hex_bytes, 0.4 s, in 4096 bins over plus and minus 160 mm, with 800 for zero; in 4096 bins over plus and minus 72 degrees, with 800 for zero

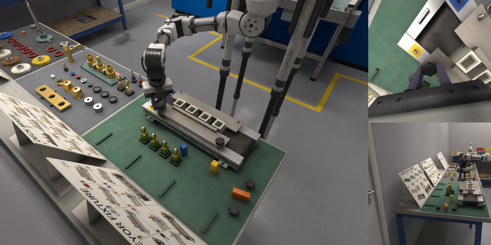R -104 617 676, 0 100 0, 96 0 29, 33. Base. Camera 715, 0 73 69, 100 0 0

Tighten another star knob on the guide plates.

8008008008008007FC961800800800
